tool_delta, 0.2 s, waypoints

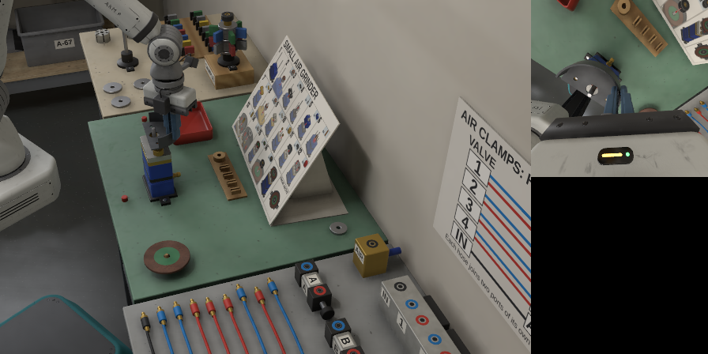R -205 948 1372, 0 100 0, 90 0 -44, 5. Base. Camera 1128, 0 62 79, 100 -1 0

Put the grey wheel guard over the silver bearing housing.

R500500502500500500495 B501500500
